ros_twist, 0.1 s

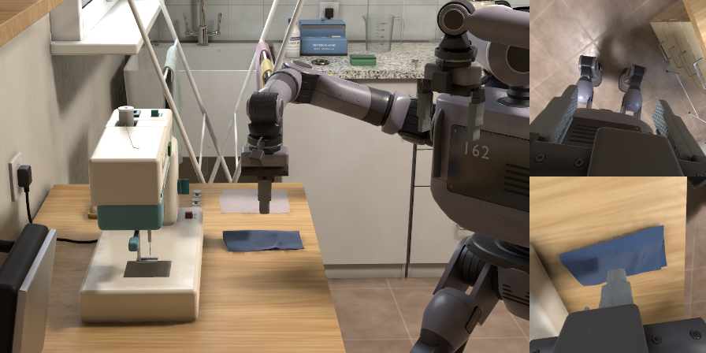R 490 -331 81, 0 0 -100, -69 73 0, 0. L 341 -3 278, 0 0 -100, 0 -100 0, 94. Camera 1745 822 710, -70 -64 -31, -68 74 1

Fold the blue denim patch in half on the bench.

right_twist: {linear: {x: -0.056, y: -0.064, z: -0.083}, angular: {x: 0.00, y: 0.00, z: 0.29}}
right_gripper: {position: 0.000}
left_twist: {linear: {x: 0.000, y: 0.000, z: 0.000}, angular: {x: 0.00, y: 0.00, z: 0.00}}
left_gripper: {position: 0.094}
